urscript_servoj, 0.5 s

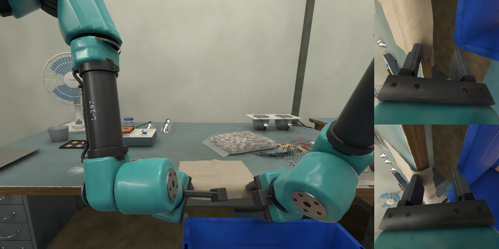R joints 14 55 94 86 25 -56, 672 -210 -12, 53 55 -64, -44 -46 -77, 55. L joints -23 67 124 -135 64 75, 571 -55 -13, 75 16 -64, -63 -14 -77, 55. Camera 223 -285 277, 82 52 -23, 53 -85 1
servoj([0.2505, 0.9554, 1.6443, 1.4972, 0.4376, -0.9707]) # right
rq_move(107) # right
servoj([-0.4021, 1.1643, 2.1631, -2.3555, 1.1191, 1.3157]) # left
rq_move(107) # left

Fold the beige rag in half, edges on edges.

servoj([0.2526, 0.9547, 1.6487, 1.4964, 0.4372, -0.9728]) # right
servoj([-0.4060, 1.1641, 2.1645, -2.3518, 1.1164, 1.3185]) # left
